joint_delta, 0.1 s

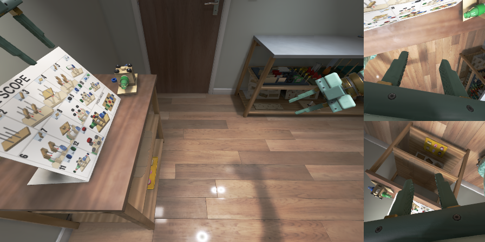R joints 76 59 -45 70 140 -106 96, 605 -387 894, 20 61 -77, -78 -38 -50, 36. L joints 147 63 -107 86 153 -114 -46, 548 374 1088, 22 -25 -94, 91 -29 29, 53. Torso joints 192. Base. Head 3 48. Camera 213 4 1222, 67 3 -74, 5 -100 0

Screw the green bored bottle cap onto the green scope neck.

R500500500500500500500500 L538529458462503438636500
